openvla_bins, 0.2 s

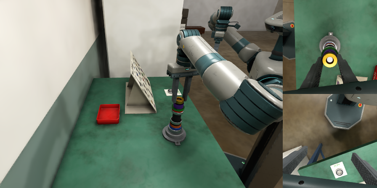R 472 -238 1081, -1 86 51, -43 46 -78, 128. L 170 21 747, -1 86 51, -96 14 -26, 41. Base. Camera 616, 1 -86 -51

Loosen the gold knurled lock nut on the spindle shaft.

128 128 128 128 128 128 255 128 128 128 129 53 83 63 128 128 128
